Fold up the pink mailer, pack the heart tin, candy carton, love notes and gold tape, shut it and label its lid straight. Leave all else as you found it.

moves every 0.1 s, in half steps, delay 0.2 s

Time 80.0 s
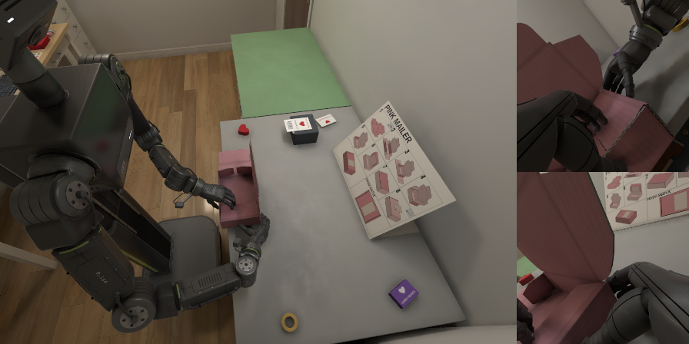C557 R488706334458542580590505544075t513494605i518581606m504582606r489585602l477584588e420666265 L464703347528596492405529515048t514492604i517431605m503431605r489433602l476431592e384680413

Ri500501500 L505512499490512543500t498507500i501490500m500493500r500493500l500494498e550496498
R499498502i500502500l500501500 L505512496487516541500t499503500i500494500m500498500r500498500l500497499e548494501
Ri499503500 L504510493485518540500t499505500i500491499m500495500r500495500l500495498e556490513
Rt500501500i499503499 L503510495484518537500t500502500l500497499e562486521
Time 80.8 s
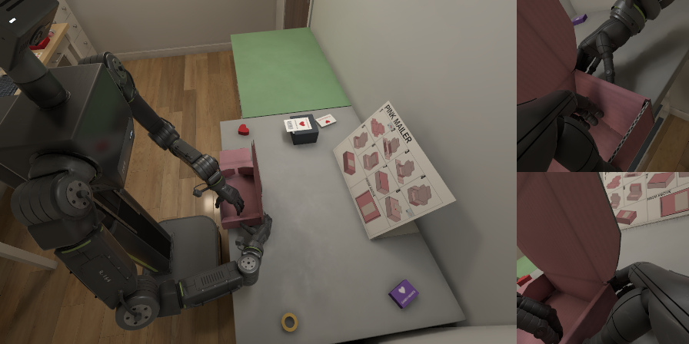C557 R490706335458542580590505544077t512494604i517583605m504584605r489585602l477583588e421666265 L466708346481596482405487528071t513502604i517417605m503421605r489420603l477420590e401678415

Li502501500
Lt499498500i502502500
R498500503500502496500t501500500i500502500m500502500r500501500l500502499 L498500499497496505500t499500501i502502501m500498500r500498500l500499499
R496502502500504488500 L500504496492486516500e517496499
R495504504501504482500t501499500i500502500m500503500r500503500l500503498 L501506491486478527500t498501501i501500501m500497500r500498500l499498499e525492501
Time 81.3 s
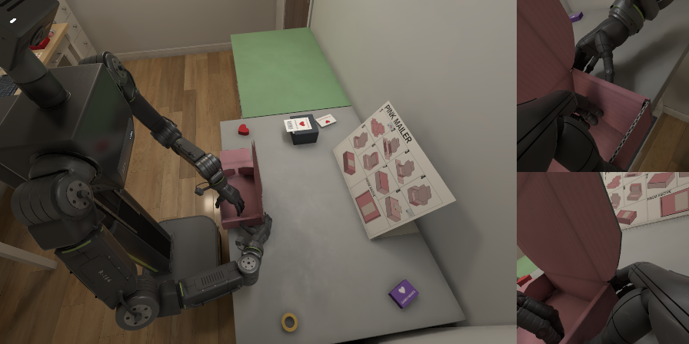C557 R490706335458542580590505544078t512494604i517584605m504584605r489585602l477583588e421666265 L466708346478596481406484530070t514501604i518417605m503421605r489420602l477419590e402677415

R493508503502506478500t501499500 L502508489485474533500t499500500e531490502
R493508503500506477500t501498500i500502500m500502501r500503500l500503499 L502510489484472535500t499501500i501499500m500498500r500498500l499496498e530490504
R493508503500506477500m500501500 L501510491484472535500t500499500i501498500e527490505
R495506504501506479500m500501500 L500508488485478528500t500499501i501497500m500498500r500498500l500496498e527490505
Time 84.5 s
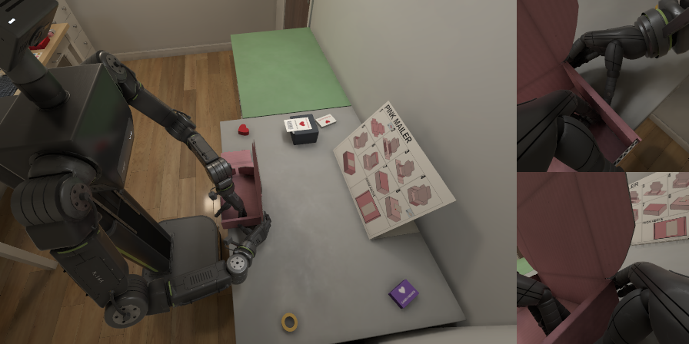C557 R489708336474550583592486537081t512487602i518588605m504588605r489589602l477587586e412670267 L467709338460584462408463516078t514508604i511418606m502416605r489419602l476419589e418671419

R501496498500484500500t505504500 L494500513t498491502i504500500m501502500
Rt500503500 Lt498489502i502501500
Rt495499501 Lt498492502
Rt493497501 Lt497496501m500502500r500502500l500501501
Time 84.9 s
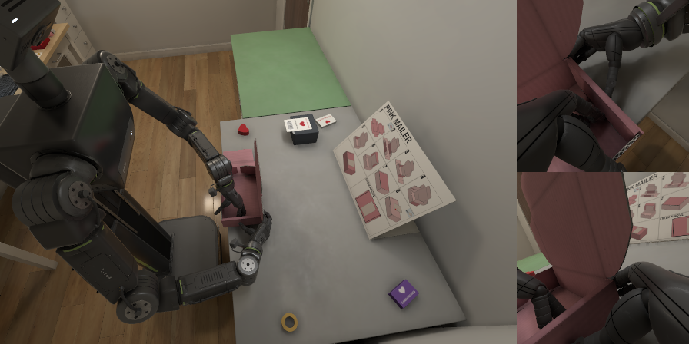C557 R489708336463549579586486549081t523492603i517588605m504589605r489590602l477587586e419669269 L466709340459583462409463517073t515504605i517421607m504417605r489419602l476419589e418670423

Rt494497500 Lt497500500i501496499m500501500
Rt494499500 Lt498501500i501495499
R502500501i501503499 L500500504501500498500t498500500i501492498m500499500
R516500496497502505500 L490492520507500488500t498501500i501492498m500498500r500498500l500497499
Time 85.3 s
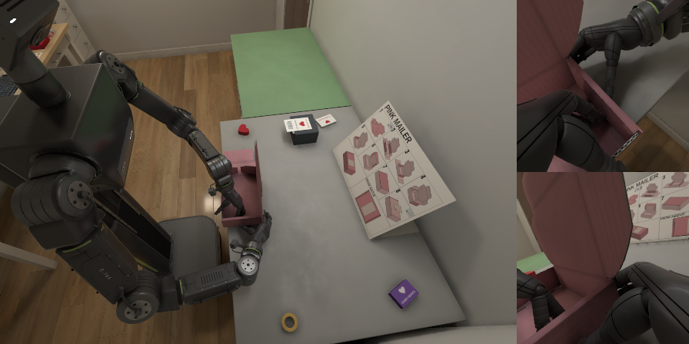C557 R489708336463549579586486549081t516489603i517588604m504589605r489590602l477587586e419669269 L466709340459583462409463518070t515504605i517424608m504418605r489421602l477421590e418670423

R532500486494504510500t499502501i501500500r500499500 L479482534512500477500t498503499i501492498m500496500r500494500l500494497
R537500469493504512500t500501500m500499500 L474468543515502467500t499505499i500492498m500495500r500492500l500494497
R535498449494504510500t500502501i500496501m500498500r500497500l500499501 L476456544517504461500i500494498l500494497
R530498427496502507500 L481444540516506458500
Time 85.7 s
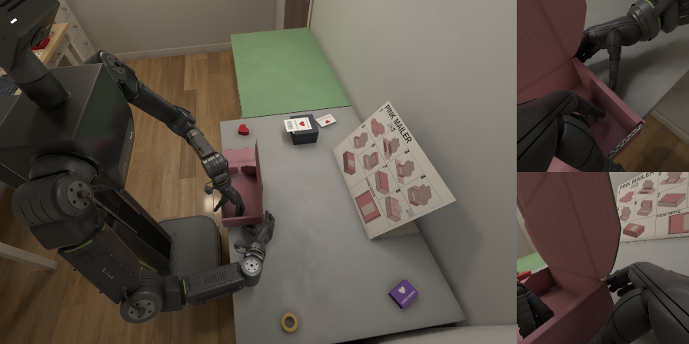C557 R493708334462549578587490548081t513490603i518590604m504589605r489590602l477587586e421668269 L465707344466588466406469516076t513506605i518418606m504415605r489417603l477419589e417670425

R520496412495502504500t500502501m500497500r500498500 L483440536517506456500t500499500
R503488413490502501500t500504501i500497501m500499500r500499500 L485436536517508456500t500499500m500501500
R483478424482502499500t500501500i500499500m500499500r500499500 L485438540517510456500t500498501i500502501m500502500r500501500l500501501
R458468442473502495500 L488444558514516462500e493470566
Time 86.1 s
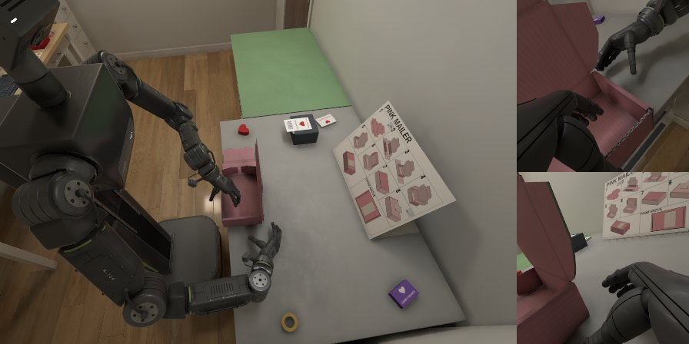C557 R498708322461550578588495547081t513493604i518586605m504586605r489587602l477586587e426665267 L462698351487596476402491517081t513508604i518413605m504413605r489413602l477414587e413669433

R436458459465504493500m500499500l500499500e437444403 L492454579512524468500t500498501i500503501m500502500r500502500
R424450471459504491500 L494464604508532475500t500495501m499500500r500502500l500501501
R421448480461504491500 L497472617506538478500t500489502i500504501m500502500r500504500l500503502
R442462491474502493500l500499501 L504482621502542478500t500497500i500502500m500504500l500502501
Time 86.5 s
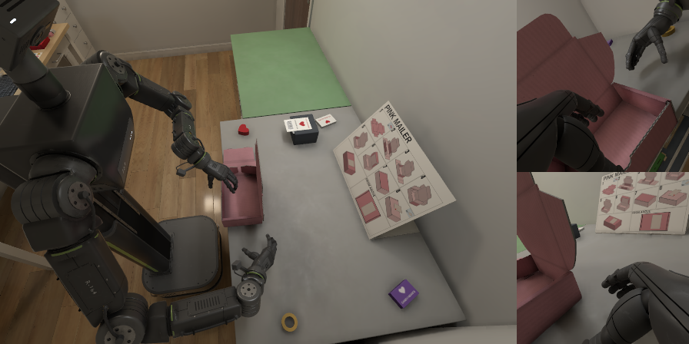C557 R491703311465563569589500546079t513493604i518585605m504586605r489586602l477585587e419659255 L462689361507598484404511527078t513506605i518416606m504415605r489415602l477415587e411665443

L511488617497542477500i500502499m500505500r500504500l500504502
R488492500 L518496609491540476500i500501499m500505500r500504500
Rl500501500 L521498604488538477500t500498499i500502499m500505500r500504500
L522500600487538476500t500500499i500504500m500505500r500504500l500503501
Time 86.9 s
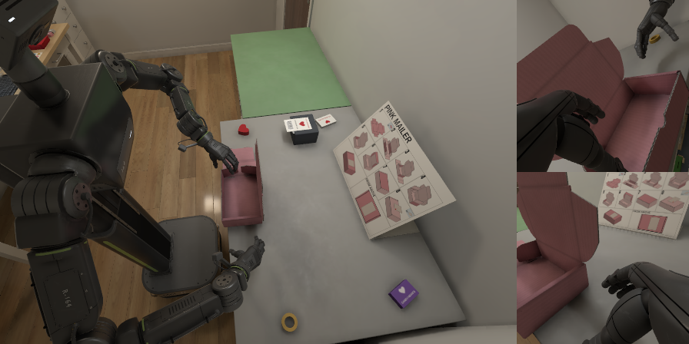C557 R483698309468574559590504544079t513493604i518585605m504586605r489586602l477584588e411648242 L463686381516597482416523549069t513501606i518419606m503419605r489419602l477419589e403649465

L520502594487538476500t500498499i500505500m500505500r500504500l500504502
L519502584487532478500t500497500i500505500m500504500r500504500
L520500571488524481500t500496500i500504500r500503500l500503501
L522500565490520482500t500495500
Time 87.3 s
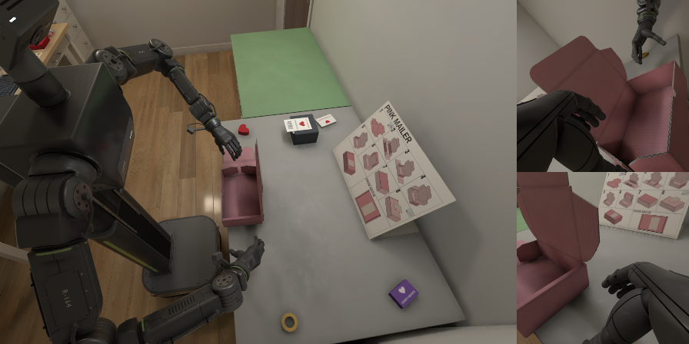C557 R483698309468574559590504544079t513493604i518585605m504586605r489586602l477584588e411647241 L466687397523593471434537565062t513499605i518424605m503425605r489424602l477423591e396631477

L517500553494516487500t500491500i500505500m500503499
L509500536t500498500i500501500m500501500
hold
L497500505500502500500
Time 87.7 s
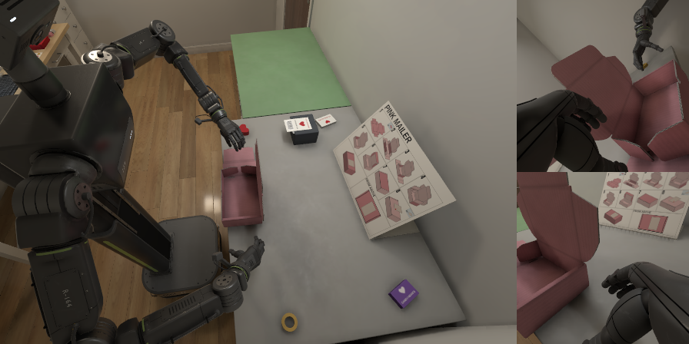C557 R483698309468574559590504544079t513493604i518585605m504586605r489586602l477584588e411647241 L470687407529588463446547570051t513492605i518429605m503428605r489426602l477425592e402616481

hold
hold
hold
hold
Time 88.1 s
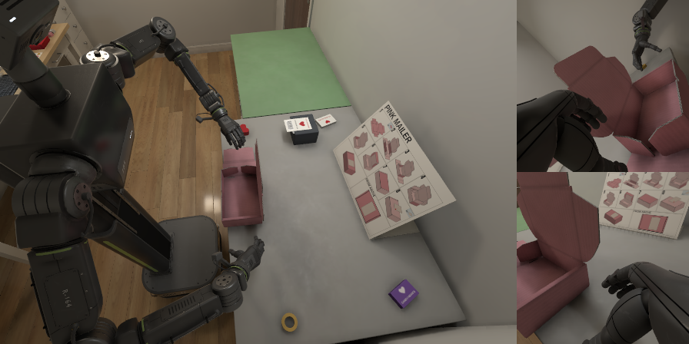C557 R483698309468574559590504544079t513493604i518585605m504586605r489586602l477584588e411647241 L470687408528588462447547570054t513494605i518428605m503428605r489426602l477425592e404614481

L497498498
R498500499 L498498496
hold
hold
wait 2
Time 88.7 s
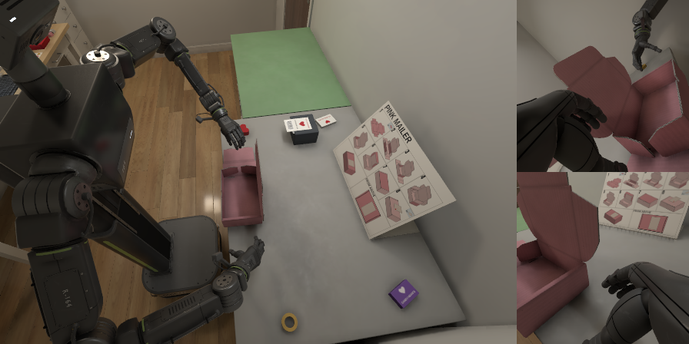C557 R483698309468574559590504544079t513493604i518585605m504586605r489586602l477584588e411647242 L470687407528588462447547570054t513494605i518428605m503428605r489426602l477425592e404614481

R493492519489500487500t500503500i500497500r500496500l500498501 L496504514500506500500t500499500i500501500r500502500l500501500
R487486537482500475500t500509502i499495501m500498500r500493500l500496502 L496510530502510501500t500494500i500504500m500502500r500503500l500502500
R483482551476502467500t500503500i500497500r500499500l500498501 L496516542502514501500t500499500i500501500m500501500e515482498
R482480557475502464500t500505500i500494500m500492500r500496500l500496502 L495520546503514502500t500492500i500505500m500503500r500502500l500502500e510486499
R482480561474500461500t500502499m500489500r500495500l500496502 L495524546503514502500t499500500i500501500m500502500e508496498
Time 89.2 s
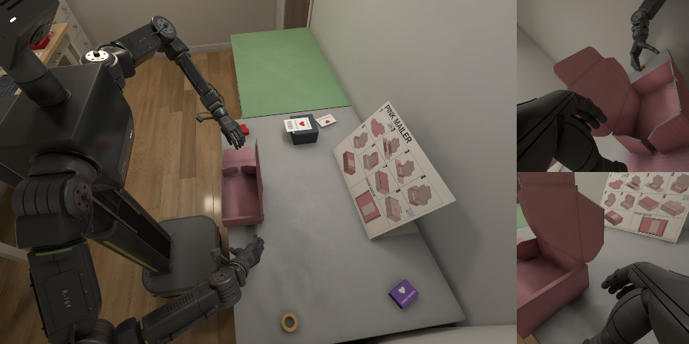C557 R482697311472579555590501544075t513496605i518582605m504585605r489582602l477582589e411646241 L470687409527588462448547572051t513492605i518429605m503428605r489428602l477427592e405612480

R482478561474500461500t500505500i500493500m500488500r500493500l500494502 L495524546503514502500t500495500i500503500r500502500l500502500e508498498
R482478561474502461500t500504500i500494500m500495500r500494500 L495524544503514502500t500502500i500499500m500502500e507506497
R483478560474502461500t500507500i500492500m500495500r500493500l500495501 L495522544503516502500t500500499i500501500m500502500r500502500l500502500e507508497
R486480557474502461500t500511500m500495500r500495500l500495500 L493522543503516502500t500501500m500502500r500502500l500501500e504510498
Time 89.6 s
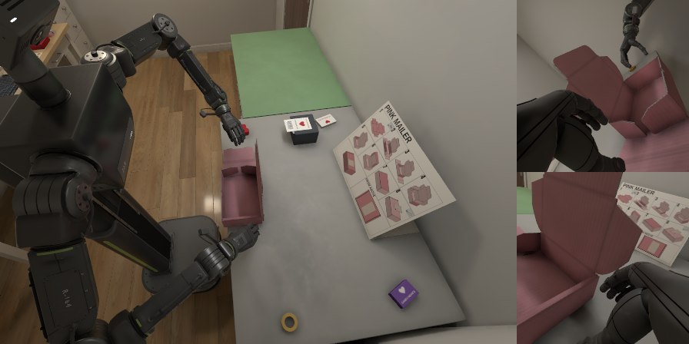C557 R480695321490590542589489545061t513501604i518576605m504574605r489577602l477576591e409648242 L470691417523589461454545576045t513488605i518432605m503430605r489430602l477429592e406611480

R486482554474502461500t500511500i500495500m500493500r500494500l500493500 L492524544504514500500t500499500i500502500m500502500r500502500l500502500e504512498
R486484557475502464500t500509500i500495500r500495500l500496500 L492524544503514502500t500495500i500503500r500502500l500501500e502516497
R488488563475502468500t500503500i500495500m500495500r500495500l500496500 L493524543503514502500t500498500i500502500m500502500r500502500l500502500e505518496
R492504579478502482500t500503500i500495500m500495500r500495500l500496500 L493524543503514502500t500496500i500502500e508520495
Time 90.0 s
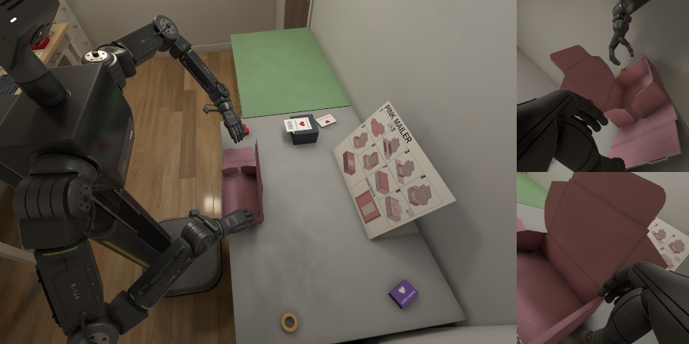C557 R478692330512595528585476546043t513512605i518568605m504567605r489570602l477569592e403660251 L469695425519590461461544581043t513488605i517433605m503433605r489432602l477431592e407612480

R497524590482502499500t500504499i500498500m500499500r500495500 L495524539504514500500t500491498i500505499m500504499r500502500l500502500e503520495
R499548583483500513500t501514497i500493499m500497499l500498500 L500522528506512501500t500498500i500501500m500501500r500502500e509516494
R497568563481498524500t500502500i500499500m500499500 L503522514508510502500t500495500i500504500m500503500r500503500l500502500e520510491
R496584542480498533500t500508498i500495499m500496499 L507526497511508504500t500503501i500500501l500502500
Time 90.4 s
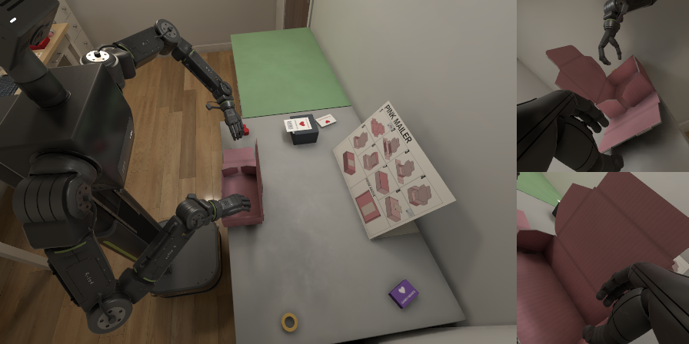C557 R477693343523596516583472549032t513517604i518562605m504562605r489563602l477564592e402670266 L468699432515591461467542585035t513483604i517436605m503435605r489434602l477433592e407615479

R498588527479500534500t499493501i500502500m500500501 L507528485514506504500t500501500i500501500r500503500l500502500
R501578514484500526500 L508528479514504504500m500501500l500502500
R500564507490500517500i500503501 L508528479514504504500t500499500i500502500m500502500r500502500l500502500
R502552501 L508528479516504505500t500496500i500503500m500501500l500502500
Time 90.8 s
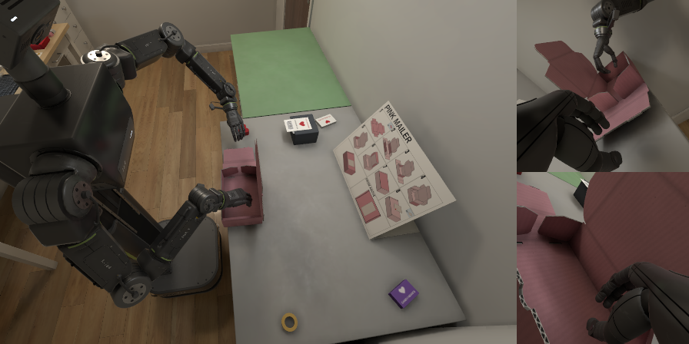C557 R477706351508600504585491551022t513524603i518558604m504560605r489562602l477563592e408675278 L469704433511593465471537588031t513482604i517438606m504438605r489437602l477435592e411617477

R502544497 L508526479514504504500t500499500i500501500m500502500
R502528497 L505518484511504502500m500501500
hold
Rt500501501m500502500 Lt500501500
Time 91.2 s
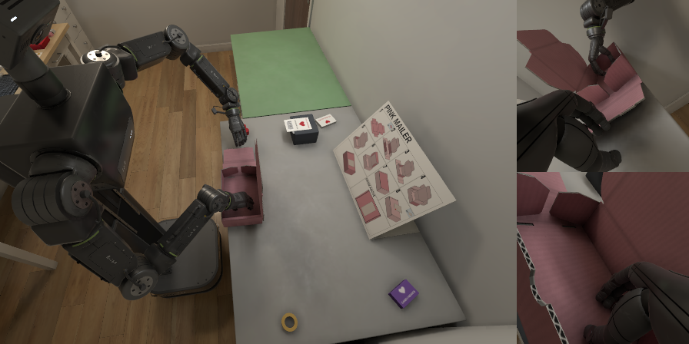C557 R477714353501600500586499552030t512517604i518560605m504560605r489562602l477563592e410676282 L470709430508596473472529592027t513480604i517441605m504439605r489439602l477438592e416618475

hold
R499528495m499503501
Ri500502501
Rt501503500i500500501m500500501
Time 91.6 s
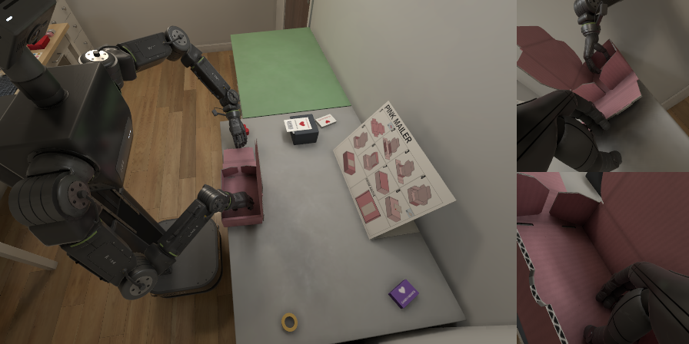C557 R477714353500600500586500552031t512517604i518560605m504560605r489562602l477563592e410676282 L470711429508596475473526593028t513481604i517440605m504440605r489439602l477438592e418619474

Rt501508499i500497500m500498500
Rt501510499i500496500 L507500497
Rt501509499i500497500
Rt501508499m500499500
Rt501506500i500498500
Rt501505500i500499500m500501500
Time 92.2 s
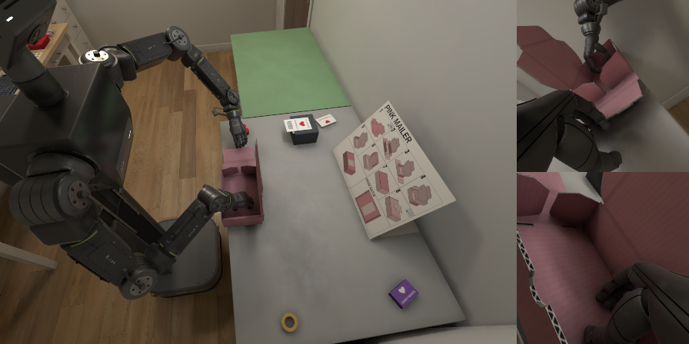C557 R477714353500600500586500552030t512517604i517559605m503559605r489562602l477563592e410676282 L470711429508596475474526593028t513481604i517440605m504440605r489439602l477438592e418619474

Rt501504500
Rt501503500i501500500
Rt501504500i500499500 L503502495502500501500i500501500r500501500l500501500
Rt501506500i500498500 L505508484
Rt501508499i500497500m500499500 L507514476503500502500t500498500
Rt501509499 L507518469505500503500t500499500m500499500
L508508467499500502500i500498501m500498501r500501500l500502500
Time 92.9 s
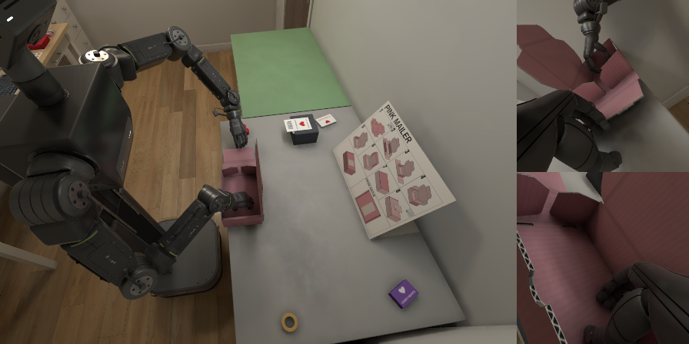C557 R477714353500600500586500552030t512517604i517560605m503559605r489562602l477563592e411676282 L471711429508597475473526593027t513481604i517442605m504442605r489440602l477438592e418619474

L513488466489502498500t500499500i500495501
L519472465480502495500t500496500i501495502m500497503r500499501l500504500
L519464460475502494500t500494499i500495502m500495503
Rt502508499m500501500 L515466455475502494500t501486496i500498501m500497502r500502501l500507500
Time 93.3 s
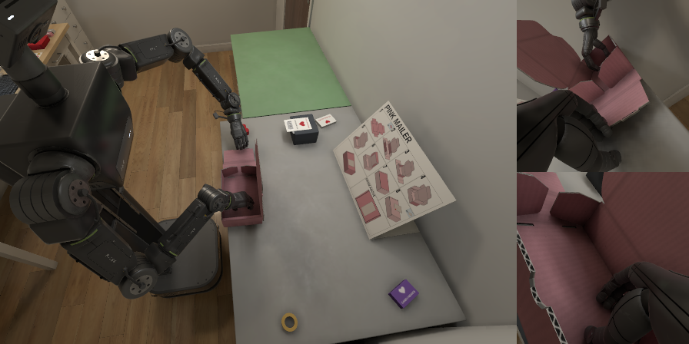C557 R477714353500600500586500551030t511517604i517559605m503558605r489562602l477563592e411676282 L471712426507597475473526593016t513480604i517453603m504450602r490448601l477440592e420620473

Rt502506500i500499500 L510470460480500495500t502478492i500511496m500505498
L506482459484500495500t500502501i500498501m500500501r500501500l500502500
L507496450488500497500t500503501i500498502m500502501r500504500l500505500
L507514446i500497503m500502502l500506500
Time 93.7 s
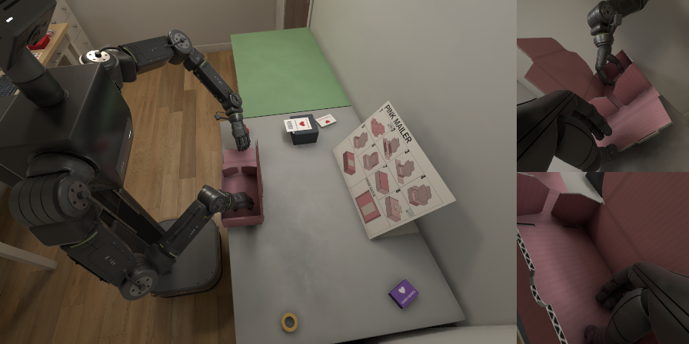C557 R477714353500600500586500552029t511517604i518559605m503559604r489562602l477563592e410676282 L474706419510592463474539589011t512474603i517452603m504448604r490448602l476446592e419621473

Rt503507499i501499500 L506526452497500501500i500502500m500504500r500504500
L504536463i500505500m500505500r500504500l501506500
Rt503508499i500498500 L503544476500500500500t504499500i500505500m500505500r500504500
Rt503510499i500497500m500499500 L502540485502500501500t504508499m500505500r500505500
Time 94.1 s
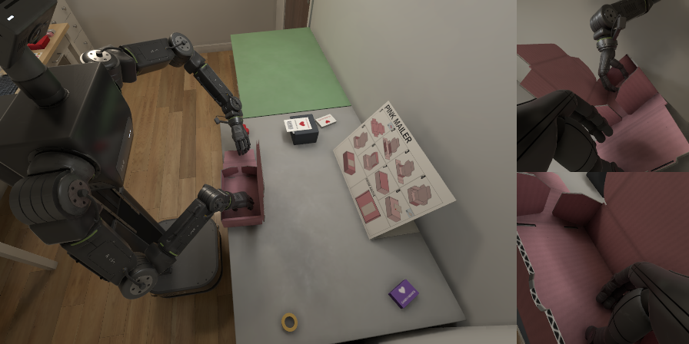C557 R477714353500600499586500552029t510517604i517559604m503559604r489562602l477563592e411676282 L475707413512590459475543587033t508496605i517451605m504450605r490452602l476452592e420624471

Rt503513498i500496500 L501532479i500502501m500505500
Rt503513498 L500528477t504490501i500499500m500501499r500504500l500502500
Rt503511499 L501528475t505476501i500504497m500502498
R501526498t503506500i501498500 L502524473495502501500t507464497i500508494m500504496
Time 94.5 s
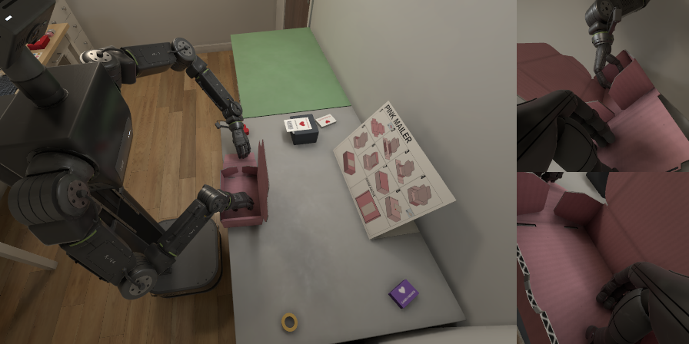C557 R477714352500600500586500552027t510518603i517559604m503558604r489562602l477563592e411676282 L475710411512591460475542587030t508502604i517460604m504457605r490457602l477456592e422627469

Rt502502501i501499501m500501501 L502516469490502501500m500504497
Rt503500501i501500501m500502501 L507506462485502498500t508465498i500504498m500502499
Rt504499501i501502501 L506498459484502500500
Rt505499501m500503501 L507490457482502499500i500499501
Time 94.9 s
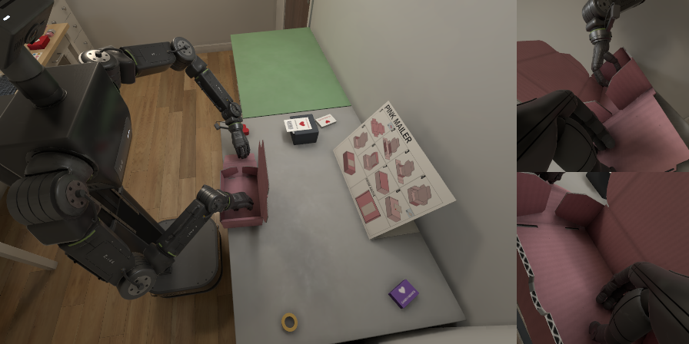C557 R477715353501600500586499551022t509523603i517557604m503558604r489562602l477563592e410676282 L475711409512592462474540588021t505499604i516468598m504462600r490460601l477458592e423626469

Ri501505501 L507480457482502499500t509472499i500497502m500498502
Rt508501501 L507472465483502497500t510467498i500499501m500499501
Rt509502502 L502468478t510464498i500501500
Rt509501502i500506502 L498476499t505495500i501483505m500488503r500492500l500489500
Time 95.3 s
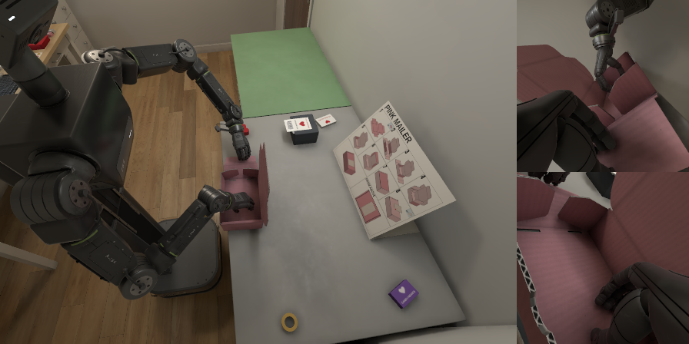C557 R477715352500600499586500552025t504518603i517554603m503557604r489562602l477563592e411676281 L476709405513589457475545586025t503502603i516468599m504462601r490460602l477458592e422628469

L499476513496500500500t501504501i501480505m500483503r500480502l499484501
L501478517t501502501i501482504m500488502r500490500l500489500
L501478517497500501500t500505501i501486502m500489501r500493499l499489499
Rm500503501 L500478516t500502500i500494500m500495500r500496499l501496499
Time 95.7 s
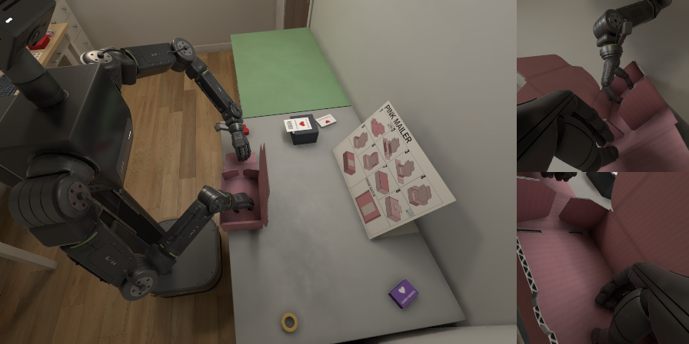C557 R477714352500600499586500552025t504519603i517555604m504558604r489562602l477563592e411676282 L476704403513587452476550584011t512476604i517454604m504452604r490452603l476449592e421627470

L500478516498500499500t500507500i500492500m500491500r500491500l501491500
L500476519498500499500t500502500i500498500m500498500r500495500l501498500
L500476519t500507500i500493500m500494500r500493500l500493500
L502480515t500510500i500490500m500490500r500489500l500490500
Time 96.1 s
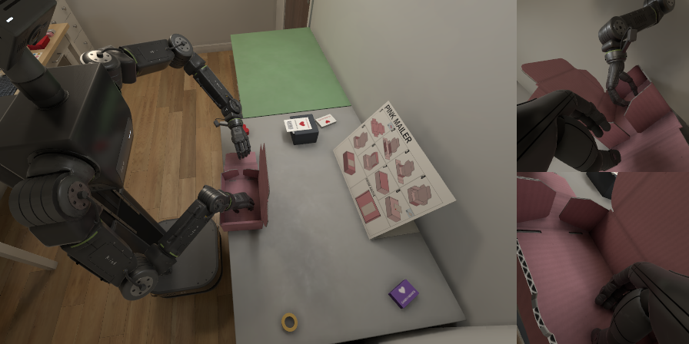C557 R477714352500600499586500552025t504518603i517555604m503558604r489562602l477563592e411676282 L475700406514586451476551583026t512480604i517442605m504441605r490442602l477439592e419624472

Lt500514500i500486500m500486500r500488500l500489500
Li500490500m500490500r500490500
L502500501l500497499
Ll500498499
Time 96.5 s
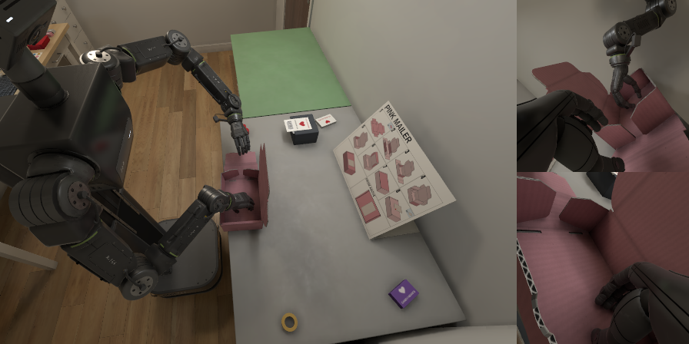C557 R477714352500600499586500552025t504518603i517555604m503558604r489562602l477563592e411676282 L475696408514586451476551583048t512490605i518430606m504430605r490430602l477427592e418622473

Ll500498499
hold
hold
L502502501
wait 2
L480500509490488497500t500501500i500499500m500498500r500498500l499495499
L457498516484474492500t500502500i500497500m500497500r500497500l499495498
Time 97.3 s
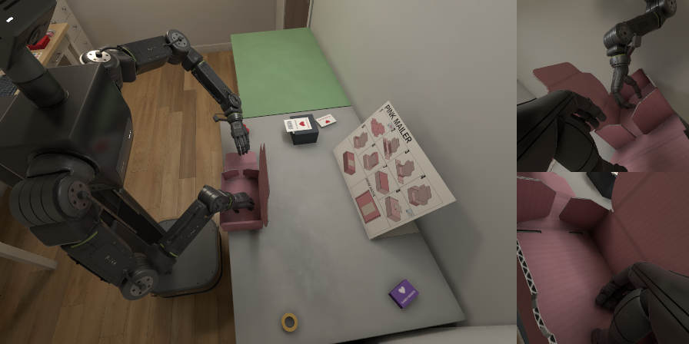C557 R477714352500600499586500552025t504518603i517555604m503558604r489562602l477563592e411676282 L475696409514586451476551583059t512497604i518425605m504425605r490425602l478427592e417622474

L440498522478464489500l499495498
L432498524477460488500t500503500i500497500m500498500r500498500l500497499
L430498523475460487500m500498500r500498500l500499500
L433500522477460488500t500503500i500498500m500498500r500498500l500498499
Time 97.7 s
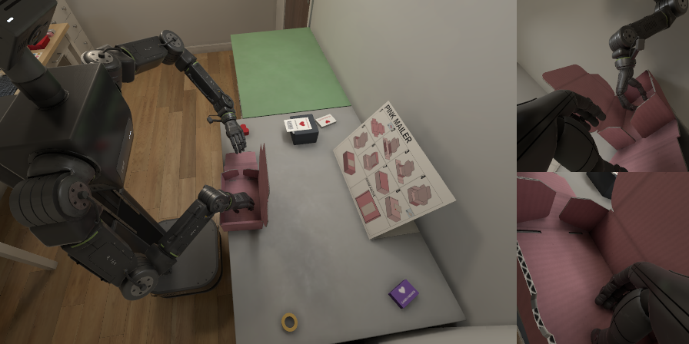C557 R477714352500600499586500552025t504518603i517554604m503558604r489562602l477563592e411676282 L470696411523582447469558575063t512498604i518423606m504423605r490422602l477422590e408624477

L439510519479464488500r500498500
L450526514485470491500
L466554505490482494500l500498499
L484574500
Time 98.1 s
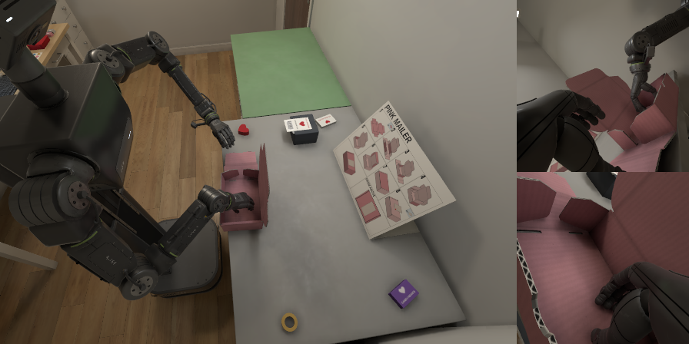C557 R477714352500600499586500552025t504518603i517555604m503558604r489562602l477563592e411676282 L459695414541572444458570559068t512501604i518420606m504421605r490420602l477421590e393626480

L495562497
L503536495
L521512489
L541502483e526510492
